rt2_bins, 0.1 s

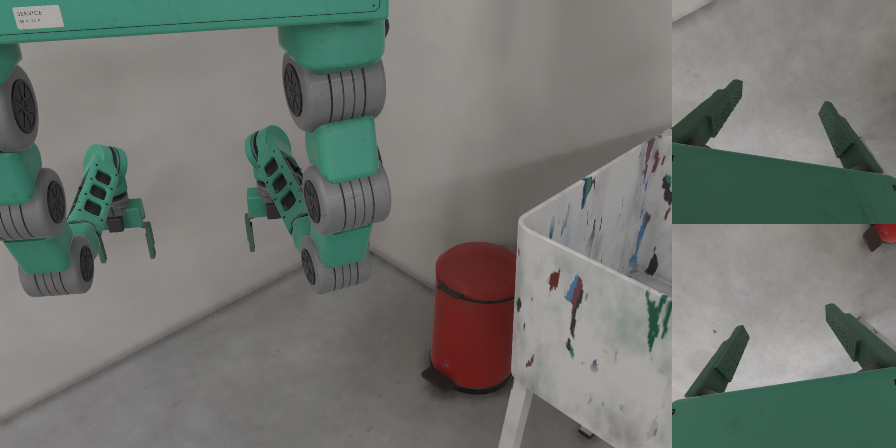R 379 -136 583, 0 0 -100, 0 -100 0, 104. L 455 220 537, 0 0 -100, 0 -100 0, 104. Base. Camera -853 -144 1432, 83 -9 -55, -12 -99 -3

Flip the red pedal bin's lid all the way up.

0 128 128 121 128 128 128 0 128 128 121 128 128 128 0 128 128 128
